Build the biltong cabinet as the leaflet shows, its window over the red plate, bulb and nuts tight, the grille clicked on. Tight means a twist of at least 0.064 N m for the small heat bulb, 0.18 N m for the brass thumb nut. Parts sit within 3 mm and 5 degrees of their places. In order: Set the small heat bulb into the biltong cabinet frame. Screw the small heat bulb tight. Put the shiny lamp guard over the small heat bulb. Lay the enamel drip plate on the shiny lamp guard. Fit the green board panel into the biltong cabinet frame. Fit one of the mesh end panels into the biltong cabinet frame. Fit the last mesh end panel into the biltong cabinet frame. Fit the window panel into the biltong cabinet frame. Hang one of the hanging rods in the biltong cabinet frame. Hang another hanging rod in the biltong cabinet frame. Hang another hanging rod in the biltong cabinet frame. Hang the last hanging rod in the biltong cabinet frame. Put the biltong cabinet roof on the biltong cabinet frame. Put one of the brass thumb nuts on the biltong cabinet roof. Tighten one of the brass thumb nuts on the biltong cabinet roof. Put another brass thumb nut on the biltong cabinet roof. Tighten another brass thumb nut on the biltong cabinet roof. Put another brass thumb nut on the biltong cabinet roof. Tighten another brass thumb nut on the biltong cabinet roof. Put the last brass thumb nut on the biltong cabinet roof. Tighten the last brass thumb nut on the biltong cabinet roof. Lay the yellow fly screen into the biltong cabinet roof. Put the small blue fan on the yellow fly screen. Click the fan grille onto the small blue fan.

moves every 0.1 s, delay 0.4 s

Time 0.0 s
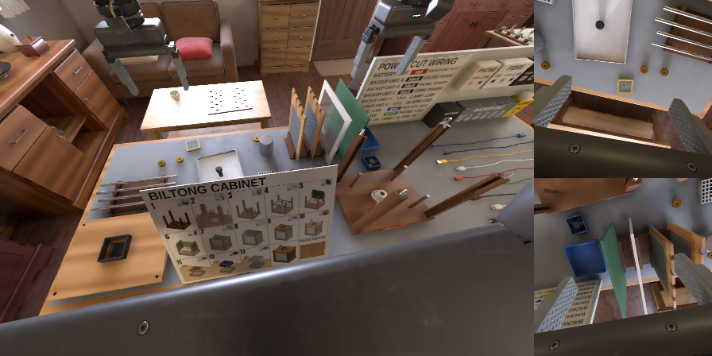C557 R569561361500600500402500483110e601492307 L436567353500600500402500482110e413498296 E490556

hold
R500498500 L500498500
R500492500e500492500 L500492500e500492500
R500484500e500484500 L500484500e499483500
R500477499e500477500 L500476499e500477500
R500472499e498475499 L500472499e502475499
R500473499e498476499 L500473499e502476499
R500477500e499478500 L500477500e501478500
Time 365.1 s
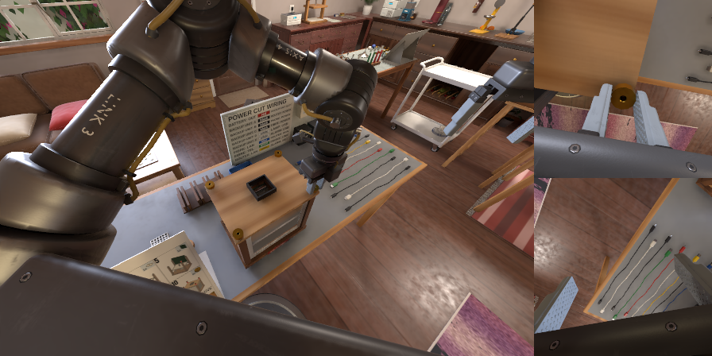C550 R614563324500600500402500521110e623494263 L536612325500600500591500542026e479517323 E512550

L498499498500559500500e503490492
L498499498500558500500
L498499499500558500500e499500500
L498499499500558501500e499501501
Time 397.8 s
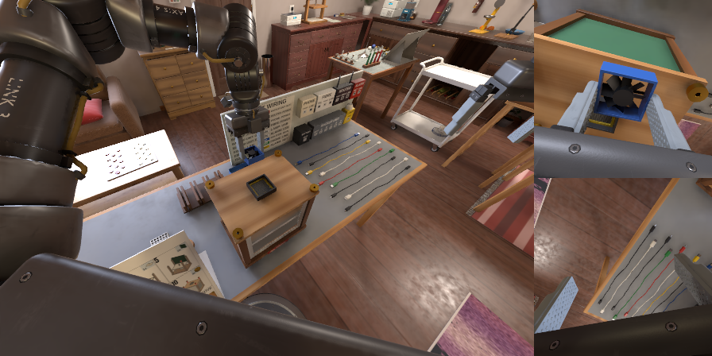C550 R614563324500600500402500521110e623494263 L491598347504598481583507555055e433514332 E512550

L501508495
hold
hold
hold
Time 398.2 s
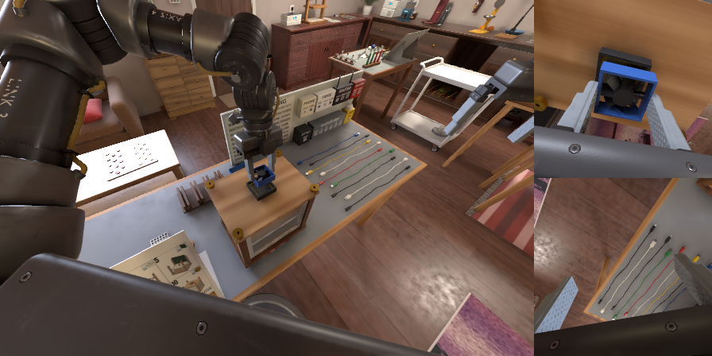C550 R614563324500600500402500521110e623494263 L498600330504598481583507555055e435515332 E512550

hold
hold
L498502499
L496504498499500500500
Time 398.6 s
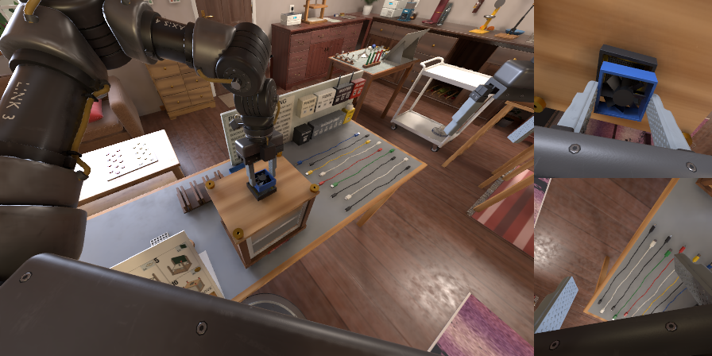C550 R614563324500600500402500521110e623494263 L498603327505598480583507555055e435517333 E512550

hold
hold
L500502500
L500504499
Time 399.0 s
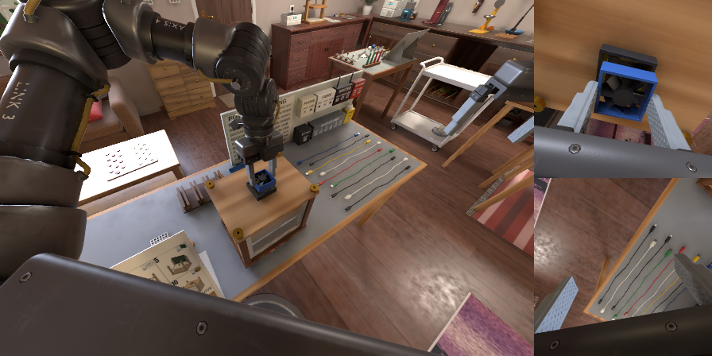C550 R614563324500600500402500521110e623494263 L498603327505598480583507555055e435517333 E512550

L500505499
L500504500
L500502502
L500500503
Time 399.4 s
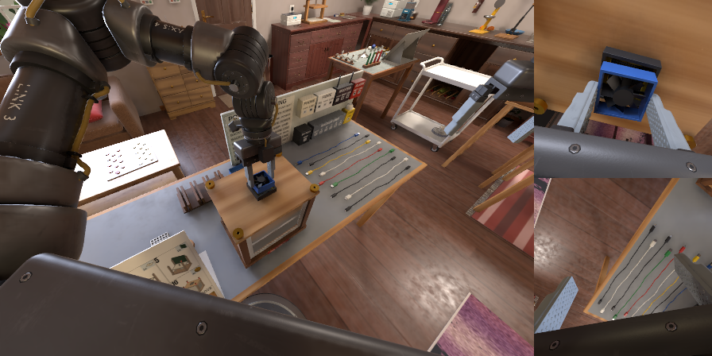C550 R614563324500600500402500521110e623494263 L497604327505598479583507555055e434518333 E512550

L500500502502500500500
L500501500504500499500
L499501500507500499500
L499502500507500498500
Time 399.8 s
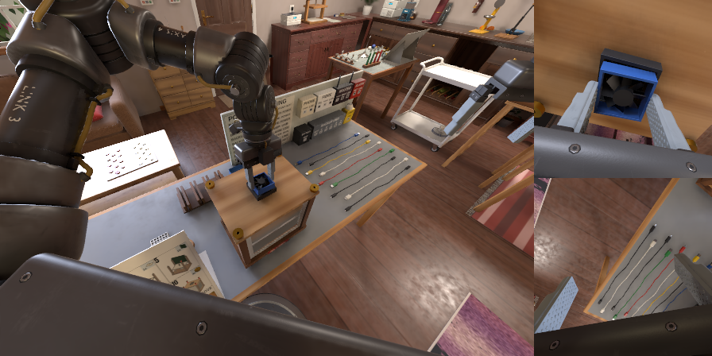C550 R614563324500600500402500521110e623494263 L497605327505598479583508555055e435519334 E512550

L499504500505500499500
L499505499
L499504500
hold
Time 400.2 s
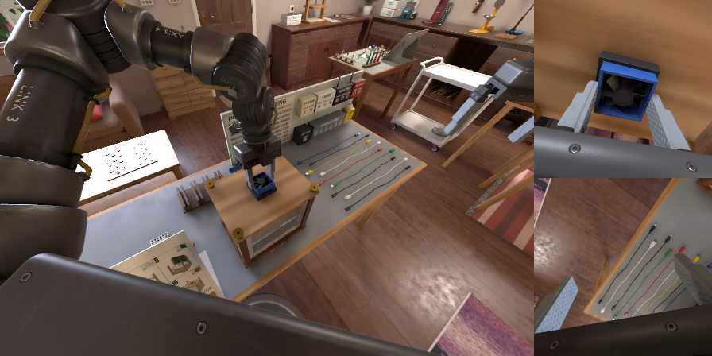C550 R614563324500600500402500521110e623494263 L497606327506599485584504555055e434519334 E512550

L500500500
hold
L500500500500500500515
L500500500500500500513
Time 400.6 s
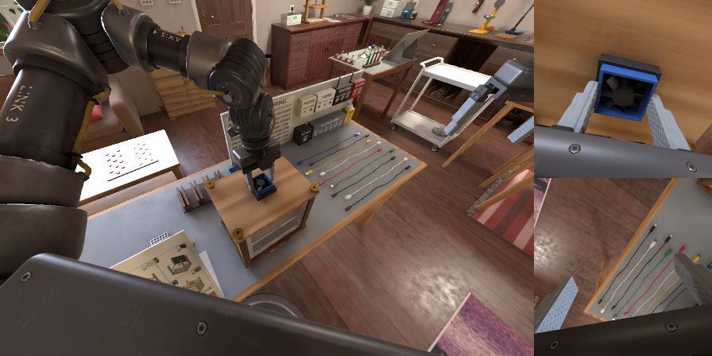C550 R614563324500600500402500521110e623494263 L497608327507599489584501555055e433519334 E512550

hold
hold
hold
hold
L499491500
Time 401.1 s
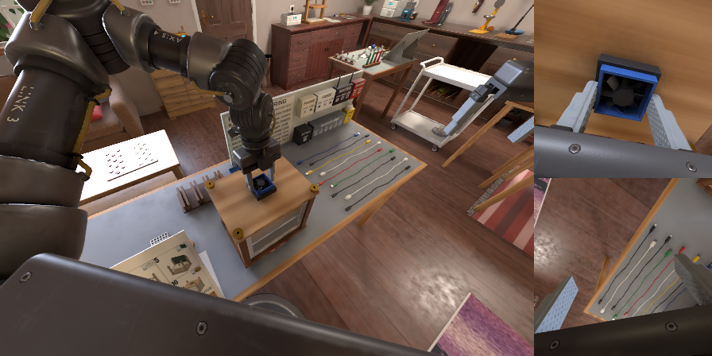C550 R614563324500600500402500521110e623494263 L497608327507599489584501555063e434519334 E512550

L497484501
L489483501
L478487502
L462490506e463493491
L448494511500500500511e451496488
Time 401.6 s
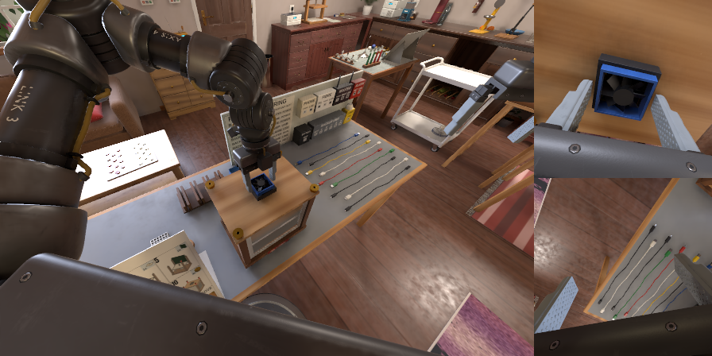C550 R614563324500600500402500521110e623494263 L497606327506599489584501555068e433518333 E512550

L441499514e446502487
L438504515e446507486
L440513513e450513486
L441522509501500501500e452518485
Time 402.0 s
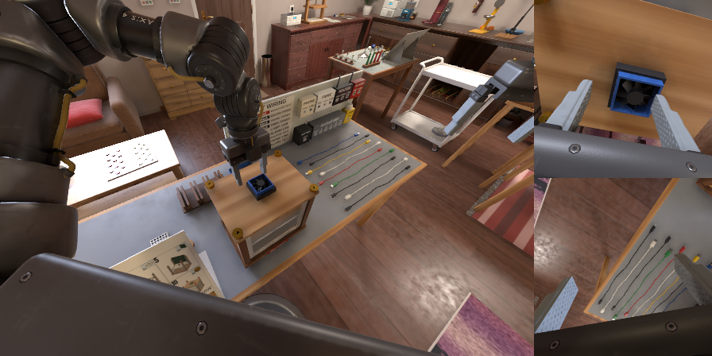C550 R614563324500600500402500521110e622494263 L488601329506599489584501555068e423515331 E512550

L445530503502500502500
L447535499503500502500
L449541494503500502500
L452544490503499502500
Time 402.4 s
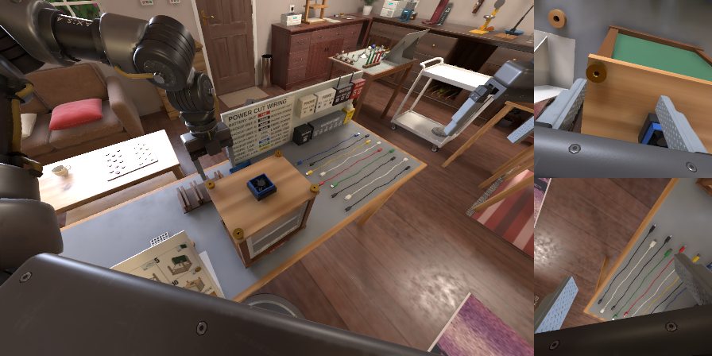C550 R614563324500600500402500521110e623495263 L463603335507599489584500555079e401518325 E512550

L456545485502499502500
L459546481502500502500e470530481
L462545478503500502500e472528479
L464545474503500502500e472531476
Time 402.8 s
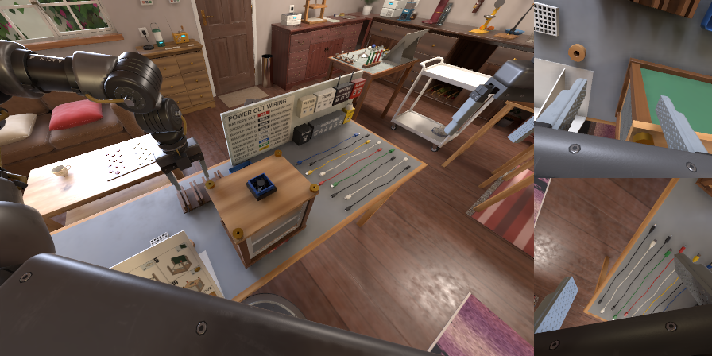C550 R614563324500600500402500521110e623494263 L440617335505600492584500555079e383529319 E512550

L465546472503500502500e471537472
L463547471e470541466
L463545472502500501500e472535461
L466540473502500501500e477527461
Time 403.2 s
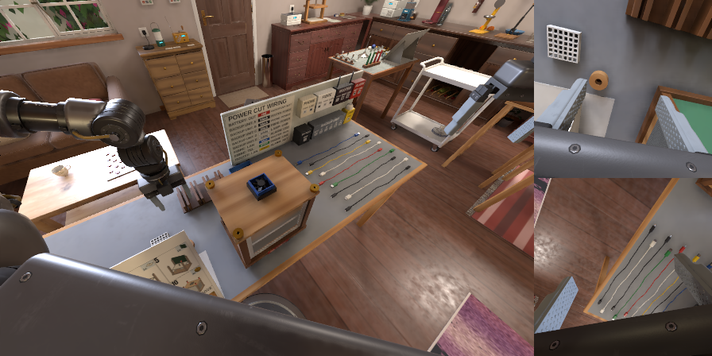C550 R614563324500600500402500521110e623494263 L423636327503600496583500555079e370542310 E512550

L474531477
L482522483
L491512491
hold
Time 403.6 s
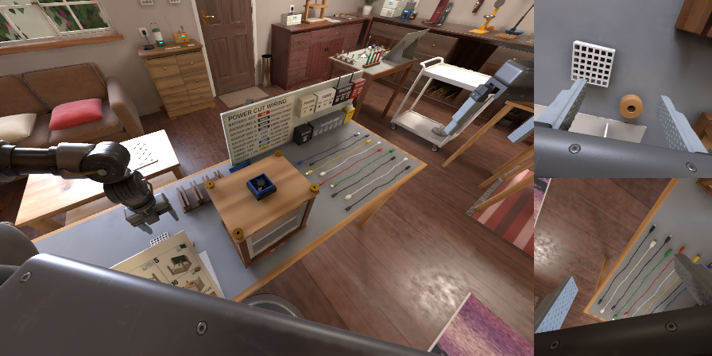C550 R614563324500600500402500521110e623494263 L408655316501600498583500555079e358557297 E512550

hold
hold
hold
hold
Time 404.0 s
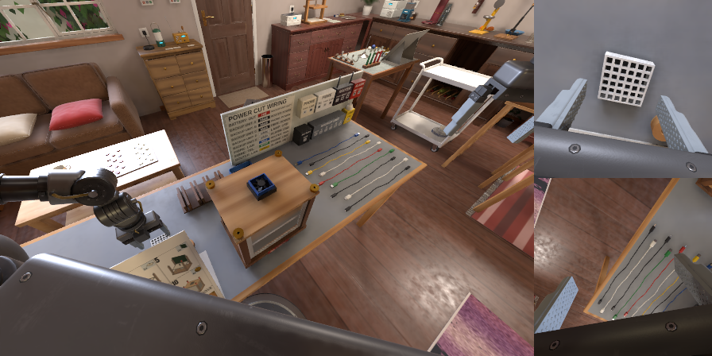C550 R614563324500600500402500521110e623494263 L399666308500600499583500555079e353562288 E512550

L501500500
hold
L501500499
hold
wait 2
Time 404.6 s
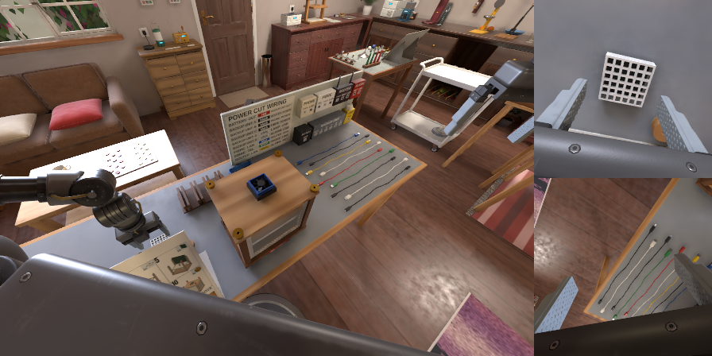C550 R614563324500600500402500521110e623494263 L399666308500600500583500555079e353562288 E512550

L500506501
L500513501501500500500
L500519501
L500521502
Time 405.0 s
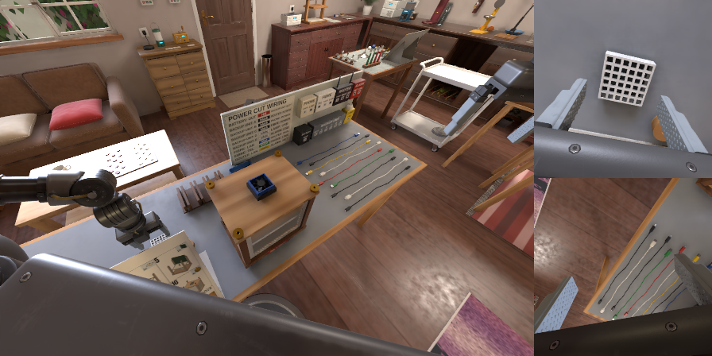C550 R614563324500600500402500521110e623494263 L400666308500600500583500555079e353562288 E512550

L500519501e504511505
L500513500
L500506500500499500500
hold
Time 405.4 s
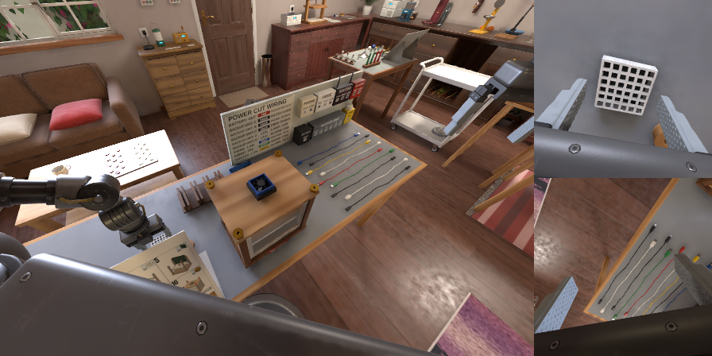C550 R614563324500600500402500521110e623494263 L400672309500600500583500555079e354564289 E512550

hold
L500500500500500500472
L500500500
hold
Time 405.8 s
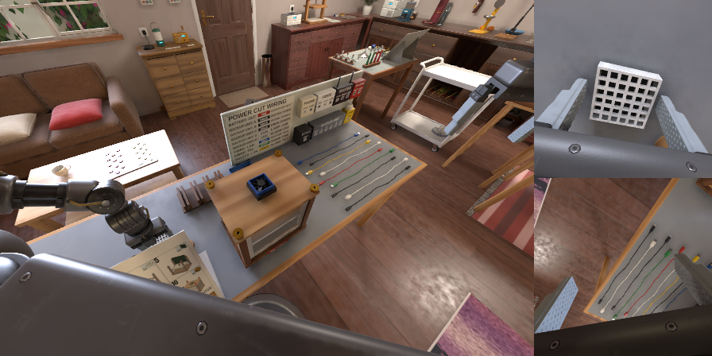C550 R614563324500600500402500521110e623494263 L400676309500600500583500556079e355567291 E512550

hold
hold
hold
L500488500
L502475501
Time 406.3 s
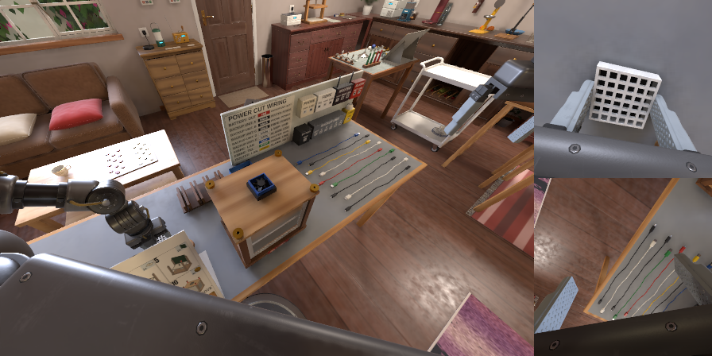C550 R614563324500600500402500521110e623494263 L400677309500600500583500556062e355567291 E512550

L508460508
L515451514
L520445519
L524445520498501501500
Re500500501 L527445520e518471531
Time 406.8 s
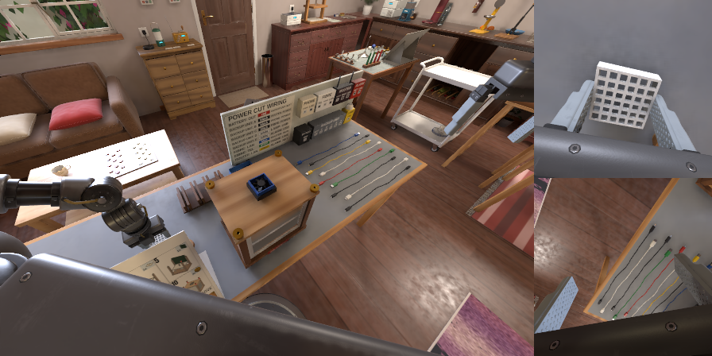C550 R614563324500600500402500521110e623494263 L400672309500600500583499556062e354565289 E512550

L529445519497500501500e522458534
L530445519e527450532
L532449518498500501500e529449528
L534449515498500500500e530450522
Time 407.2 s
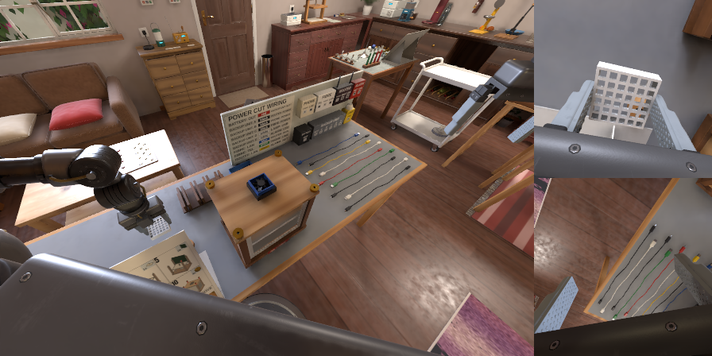C550 R614563324500600500402500521110e623494263 L408650316500600500583500556062e356559294 E512550

L536450510498500500500e534450518
L539452506498500500500e537450515
L543455503498500501500e540455515
L548461500498500500500e542463514
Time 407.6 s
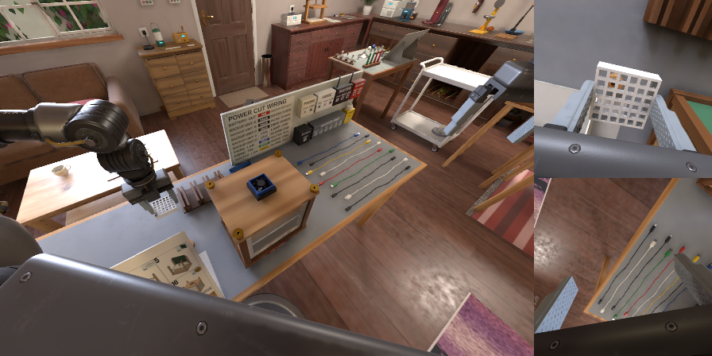C550 R614563324500600500402500521110e623494263 L420628324499600498583502556062e367540307 E512550

L553467497498501500500
L557478494498501500500
L561486492498500500500
L562492494e557487518
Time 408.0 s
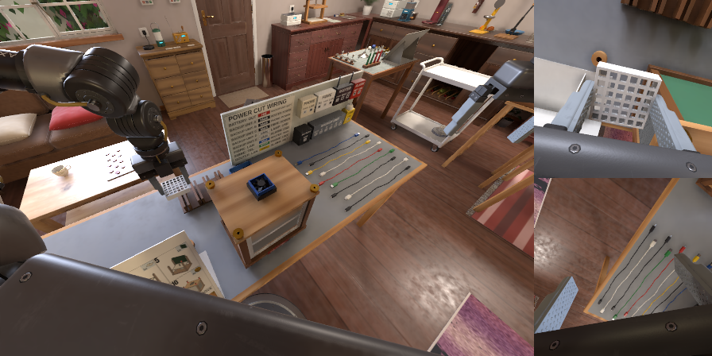C550 R614563324500600500402500521110e623494263 L436608327499600495583504556062e382520313 E512550

L562496498498500499500e559491516
L561501504e559497515
L559504508499500499500e557502513
L549506509
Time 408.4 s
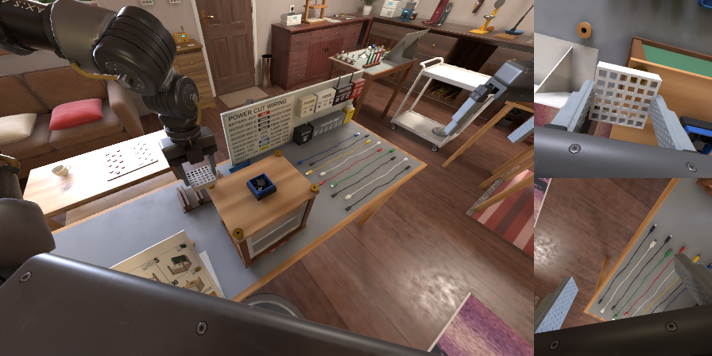C550 R614563324500600500402500521110e623494263 L459597325498600493583506555062e403509321 E512550

L537506508
L523508506
L512510504
L504507503500500500500
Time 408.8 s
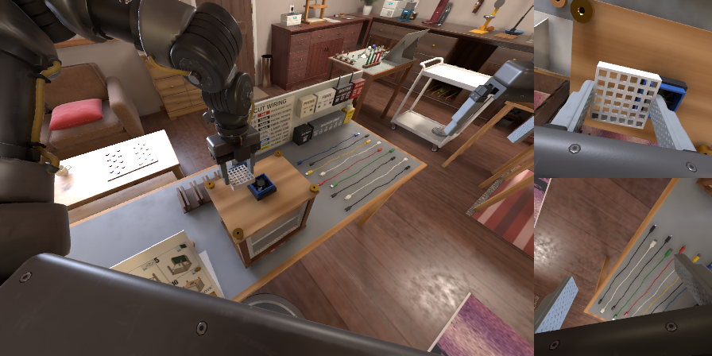C550 R614563324500600500402500521110e623494263 L485597325498600491583507555062e428507327 E512550

hold
hold
hold
hold
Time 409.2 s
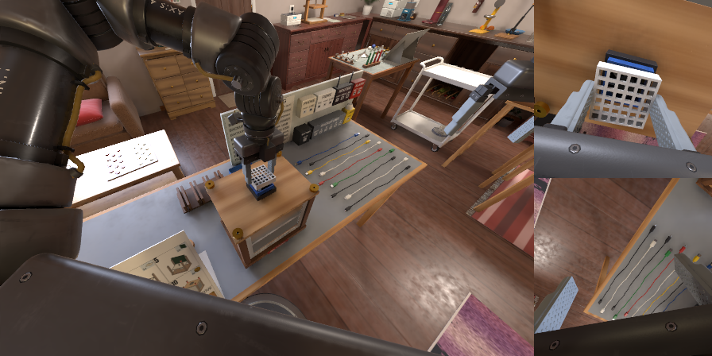C550 R614563324500600500402500521110e622494263 L497600328498600491583507555062e439510329 E512550

hold
L499500500
hold
L499500500
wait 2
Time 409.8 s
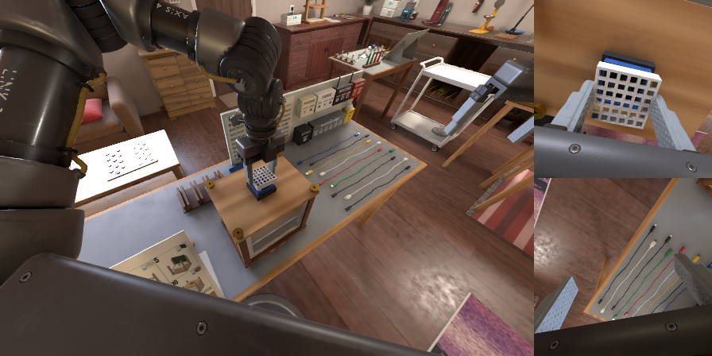C550 R614563324500600500402500521110e623494263 L497601328498600490583507555062e440510329 E512550

L500502500499500499500
L501505501498501499500
L501506501
L500505500
L500504500
L500503499
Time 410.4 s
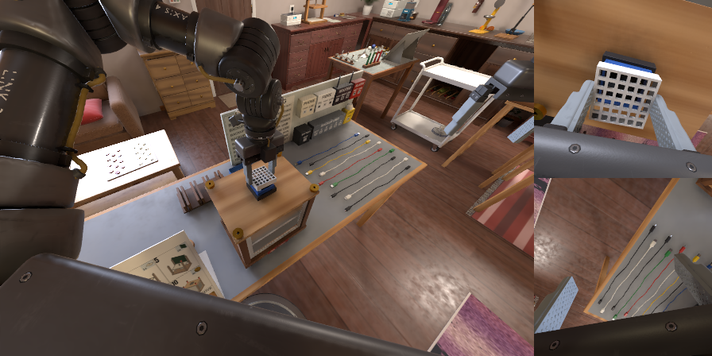C550 R614563324500600500402500521110e623494263 L497602328499599490583507555062e439510330 E512550

L499502498
L499501496
L499500497502500499500
L500500498504500499500
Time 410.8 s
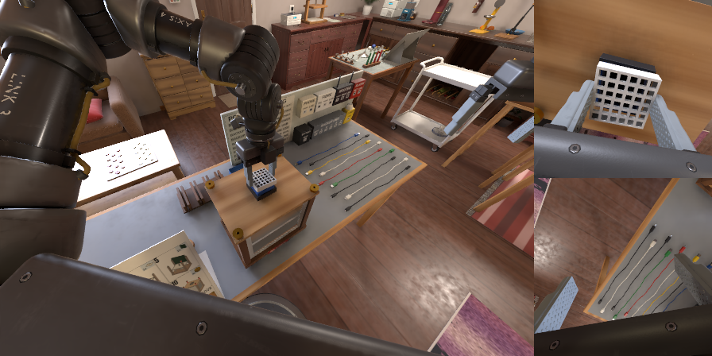C550 R614563324500600500402500521110e623494263 L497604329499599489584507554062e439512331 E512550

L500501499506500498500
L500502499507500498500
L500503500505500499500
L500504501
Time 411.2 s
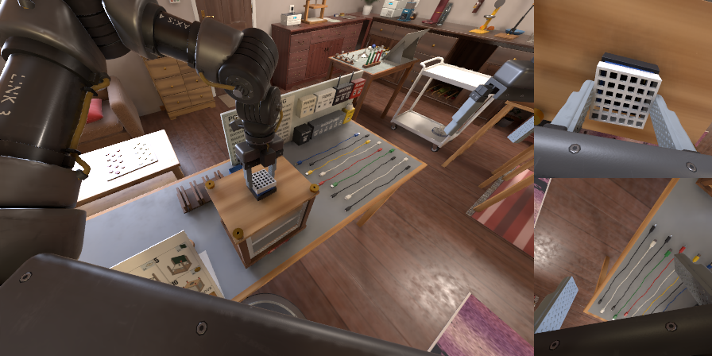C550 R614563324500600500402500521110e623494263 L497604327499600491584506554062e439513331 E512550

L500504501
L500502501
hold
hold
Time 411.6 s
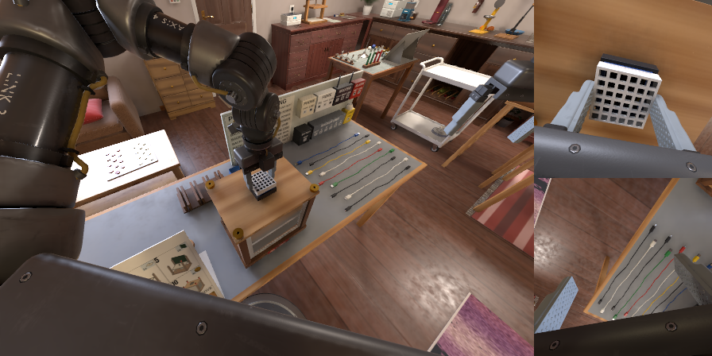C550 R614563324500600500402500521110e623494263 L497605327501600498584500555062e439512331 E512550

L500502500
L500506500
L499508500
L499508500
L499508501
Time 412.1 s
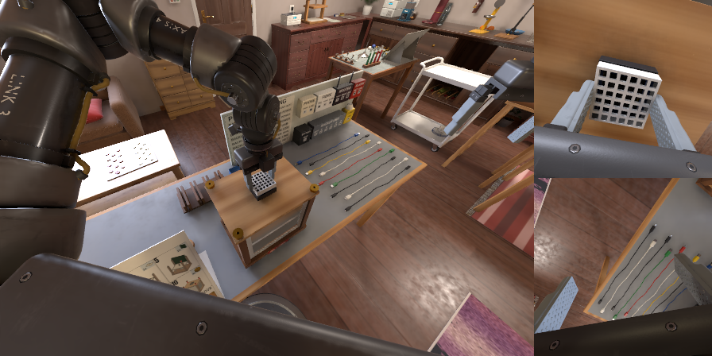C550 R614563324500600500402500521110e623494263 L497606328501600498584500554062e439513331 E512550

hold
L499505501
L500502501
L500501501
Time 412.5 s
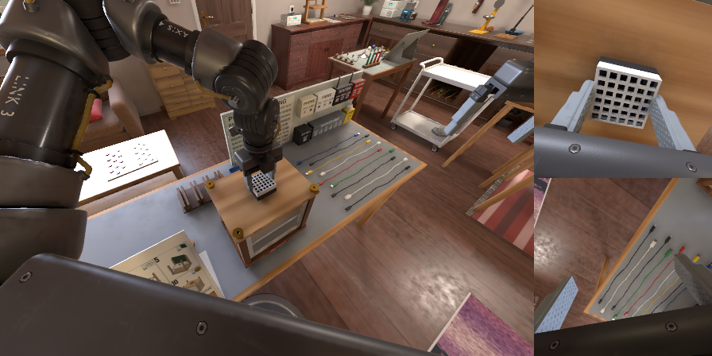C550 R614563324500600500402500521110e622494263 L497607328501600499584500554062e439514332 E512550

hold
hold
hold
L500501501499500500515
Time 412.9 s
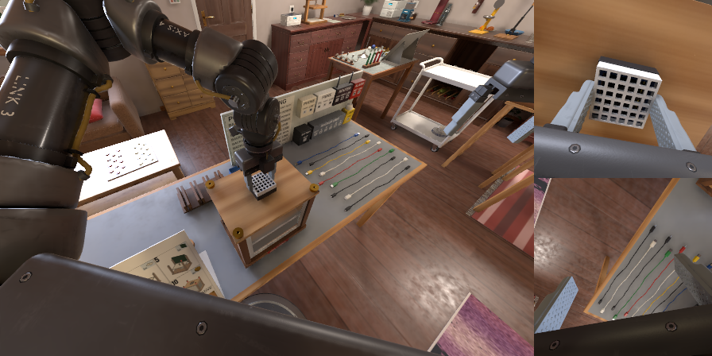C550 R614563324500600500402500521110e623494263 L497607328501600499584500554062e439513331 E512550

L500501501499500500514e500498499
hold
hold
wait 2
L499500499
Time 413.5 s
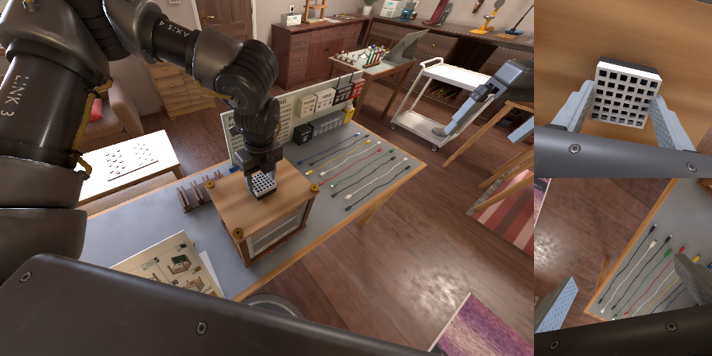C550 R614563324500600500402500521110e623494263 L497607328501600499584500554065e440513331 E512550

hold
hold
hold
L500492500
